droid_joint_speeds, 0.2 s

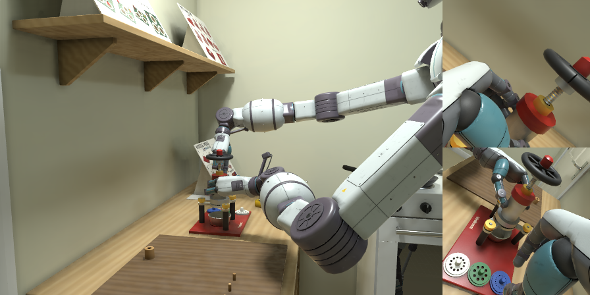R joints 91 38 -78 50 117 -80 -87, 836 -312 168, 0 0 -100, -5 100 0, 15, tips 22 33 153, 23 83 155, 9 54 93. L joints 57 22 -69 99 -23 -59 152, 770 -125 150, 61 -72 -35, -76 -65 0, 42, tips 21 -26 153, 33 -88 155, 8 -88 154. Torso joints 524. Base. Camera 282 1089 457, 37 -92 -12, -93 -37 -1

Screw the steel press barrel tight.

[0.00, 0.00, 0.00, 0.00, 0.00, 0.00, 0.00, 0.87, 0.000, 0.000, 0.000, 0.000, 0.000, 0.000, 0.000, 0.000, 0.000, 0.20, 0.27, -0.13, -0.04, 0.35, 0.80, -0.13, 0.77, 0.000, 0.000, 0.000, 0.000, 0.000, 0.000, 0.000, 0.000, 0.000, -0.001, 0.000, 0.000, 0.00]
